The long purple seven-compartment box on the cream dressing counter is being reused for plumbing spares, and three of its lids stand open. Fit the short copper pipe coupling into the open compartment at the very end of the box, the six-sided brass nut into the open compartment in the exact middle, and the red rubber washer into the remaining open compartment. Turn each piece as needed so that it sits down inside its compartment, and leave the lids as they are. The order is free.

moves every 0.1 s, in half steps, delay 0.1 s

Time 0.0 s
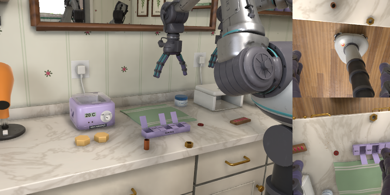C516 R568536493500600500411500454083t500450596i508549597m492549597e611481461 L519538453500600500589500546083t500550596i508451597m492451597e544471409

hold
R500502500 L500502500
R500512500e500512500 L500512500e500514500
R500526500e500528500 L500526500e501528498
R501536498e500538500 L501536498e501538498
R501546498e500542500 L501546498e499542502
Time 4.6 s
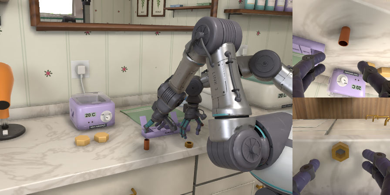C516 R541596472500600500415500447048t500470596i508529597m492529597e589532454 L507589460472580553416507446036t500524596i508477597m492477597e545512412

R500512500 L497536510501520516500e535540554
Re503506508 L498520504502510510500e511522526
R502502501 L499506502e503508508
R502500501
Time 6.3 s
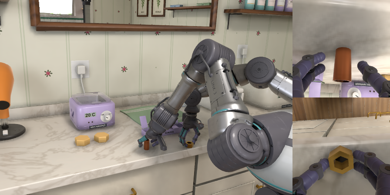C516 R540604474500600500412500452024t500482596i508517597m492517597e588537458 L503602466471578555411500454036t500524596i508477597m492477597e543523425

Rt500501500i500499500m500499500 Lt500498500i500502500m500502500
Rt500506498i500496499m500496499 Lt500495500i500505500m500505500
Rt500512496i500492497m500492497 L501500498t500495500
Rt500515494i500489496m500489496 Lt500495500i500505500m500505500
Rt500513495 Lt500495500i500505500m500505500
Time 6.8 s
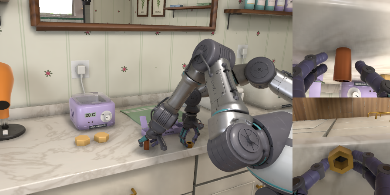C516 R540604474500600500412500452021t500483596i508516597m492516596e588537458 L503602466471578555411500454028t500520596i508481597m492481597e543523425

Rt500513495i500489496m500490497 Lt500495500i500505500m500505500
Lt500495500i500505500m500505500
Rt500509497i500492498m500494499 Lt500495500i500505500m500505500
Lt500495500i500505500m500505500
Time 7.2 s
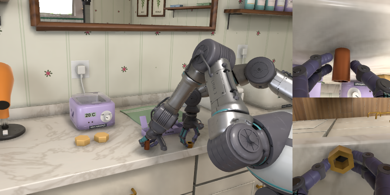C516 R540604474500600500412500452020t500484595i508516596m492515596e588537458 L503602466471578555411500454018t500515596i508486597m492486597e543523425

Lt500499500i500501500m500505500
Lt500497499i500502499m500501499
Lt500493497i500505498m500504498
Lt500490497i500507498m500505498
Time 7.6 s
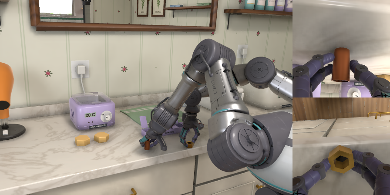C516 R540604474500600500412500452021t500484595i508516597m492515597e588537458 L503602466471578555411500454015t500514597i508487597m492488597e543523425

Lt500491497
Lt500492497i500507498
L500498500t500493497e494496495
R500496500 L498492499e489492490
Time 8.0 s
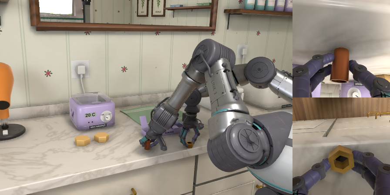C516 R540604474500600500412500452021t500484595i508516597m492515597e588537458 L503602466471578555411500454013t500512596i508487597m492489597e542523425

R500490500 L498486499e489488487
R501480498 L500478500e488480480
R501472498499502502500 L503472499502496496500e486476475
R506462497496518507500 L503464499515472481500e485472468
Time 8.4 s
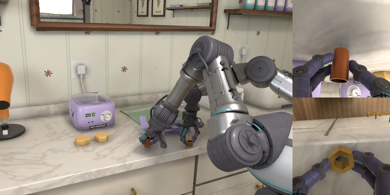C516 R540601474500600500412500452021t500484595i508516597m492515597e589536458 L503600466471578555411500454013t500512596i508487597m492489597e540521422

R513456496491536513500 L502460501526446464500
R515458497487544516500 L501460503530434455500
R509464500485546517500 L501462507534434452500
R504472505485546517500 L501470512534436452500
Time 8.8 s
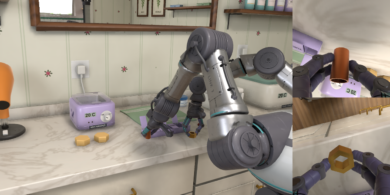C516 R543592473489599494403488477021t500484595i508516597m492515597e596528458 L503590467469575558441533426013t500512596i508487597m492489597e537514413

R503478508483546516500 L504480518534436452500
R502482510479546514500 L505488525535436450500
R500486509479544514500 L507492531535436450500
R499490511478544511500 L507494531534438448500
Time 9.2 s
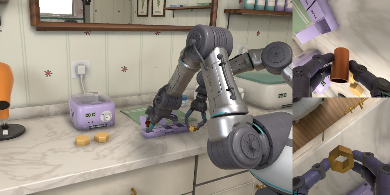C516 R543587475475596487404476514020t500484595i508516597m492515597e602526461 L504586471467572562498565424013t500512596i508487597m492489597e537514413

R498492512477544510500 L509494531536440449500
R496494512474542511500 L507494531536440449500
R496494512474542511500 L507494531536440447500
R496492512472540510500 L507494531536442447500
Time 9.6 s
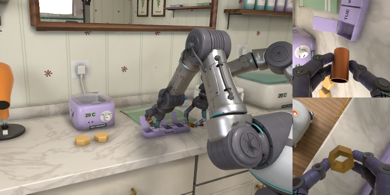C516 R542586477461590480416475549020t500484595i508516597m492515597e605526464 L506585478466568565555570455013t500512596i508487597m492489597e536516416

R495494509470540509500 L506496532536442447500
R495494509469540509500 L505500534537444445500
R496494512467538508500 L503508533537444445500
R496494512465536507500 L495522531536446447500
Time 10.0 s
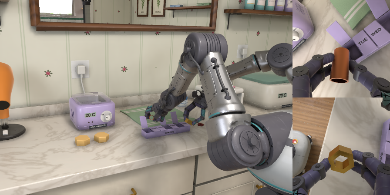C516 R541584480448582474437484576020t500484595i508516597m492515597e609529467 L507585486464564568589545505013t500512596i508487597m492489597e534519419

R496494512463536506500 L491536531534450448500
R494494511463534506500 L489538526529460457500
R496494512466530505500 L491532518523470469500
R499496506479518502500 L494518508511484483500
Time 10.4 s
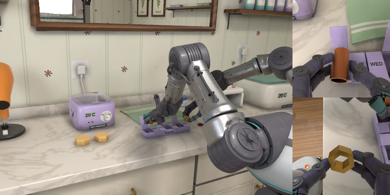C516 R539583482437571468460506591020t500484595i508516597m492515597e611532470 L505592492462561570590506543013t500512596i508487597m492489597e524528423

L497506501503496495500
hold
R500498500500500500500
L502500501500500500500
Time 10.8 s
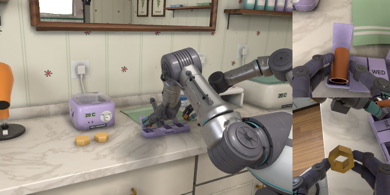C516 R539583483435568467465512593020t500484595i508516597m492515597e612532471 L504594492462560570588500547013t500512596i508487597m492489597e522529423

hold
L500500500501500503500
L500508500503498513500
L501518503504496522500
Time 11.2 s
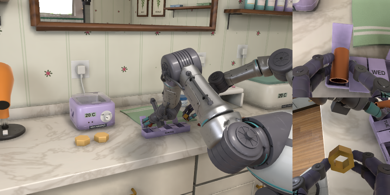C516 R539582483435568467465512593020t500484595i508516597m492515597e612532471 L504595492459558571588503548013t500512596i508487597m492489597e523530424

L501520503505496521500
L500516500503498513500
hold
L500502500
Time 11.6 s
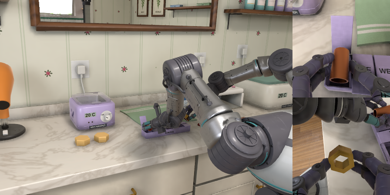C516 R539582483435568467465512593020t500484595i508516597m492515597e612532471 L504598493452552571586511550011t500511596i508487597m492491596e524533427

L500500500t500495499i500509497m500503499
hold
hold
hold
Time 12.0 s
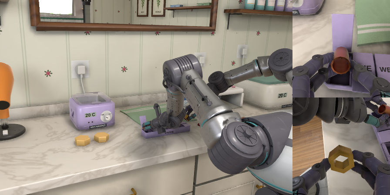C516 R539582483435568467465512593020t500484595i508516597m492515597e612532471 L504598493452552571586511550010t500512596i508487597m492494595e524533427

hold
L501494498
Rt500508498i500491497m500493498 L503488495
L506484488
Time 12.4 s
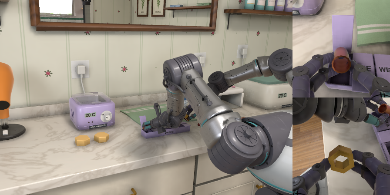C516 R539582483435568467465512593020t500484595i508516597m492515597e612532471 L504597492452552571586511550010t500512596i508487597m492494595e524532426

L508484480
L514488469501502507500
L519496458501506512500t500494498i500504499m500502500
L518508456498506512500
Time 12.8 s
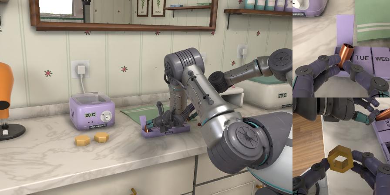C516 R539582483435568467465512593021t500483596i508516596m492514596e612532471 L507595486452550572587515548000t500506595i508495595m492494595e524528423

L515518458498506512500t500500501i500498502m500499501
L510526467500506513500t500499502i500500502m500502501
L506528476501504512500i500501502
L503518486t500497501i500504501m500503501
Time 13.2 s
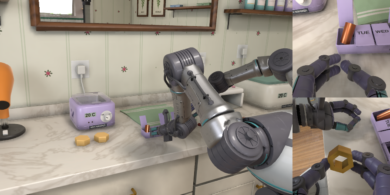C516 R539582483435568467465512593021t500483596i508516596m492514596e612532471 L510600479450546574587523544000t500504596i508494597m492496596e524530424

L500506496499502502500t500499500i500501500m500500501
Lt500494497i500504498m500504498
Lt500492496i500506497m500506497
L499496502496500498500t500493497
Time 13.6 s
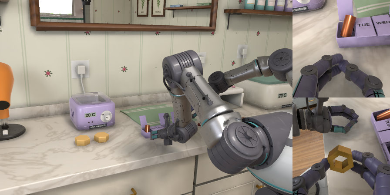C516 R539582483435568467465512593021t500483596i508516596m492514596e612532471 L510601478450546574587524543000t500501595i508497596m492497596e524530424

L495476506484500487500t500501499i500499499m500499499
L489454512470500475500t500514501i500488501m500488501
L485456517465500471500t500522501i500481501m500480501
L482468522467500472500t500520501i500482501m500482501
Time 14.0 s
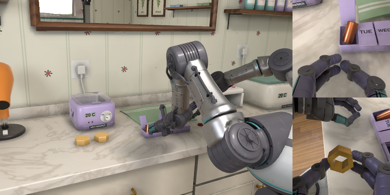C516 R539582483435568467465511593021t500483596i508516596m492514596e612532471 L507594480458565563590519540013t500512596i508488597m492488597e528522419

R500500500 L476478533472502472500t500512500e616512542
L478482547476504472500e591548556
L477490549474504473500e523562550
L472502542470502475500e467566542
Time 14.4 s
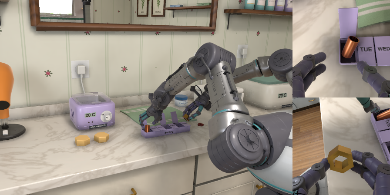C516 R539583483435568467465512593021t500483596i508516596m492514596e611532471 L503591488473581551593509535035t500524596i508477597m492477597e544526427

L470508541472502476500e439574531
L474510536478500482500e432580523
L481508528484500487500
L490504515490500493500
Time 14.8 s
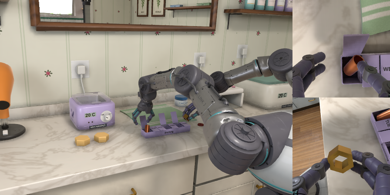C516 R539583483435568467465512593020t500483596i508516596m492514596e612532471 L497593497488594533594501534036t500524596i508477597m492477597e530546435

hold
L502498501
Rt500510497i500493498m500495498
hold
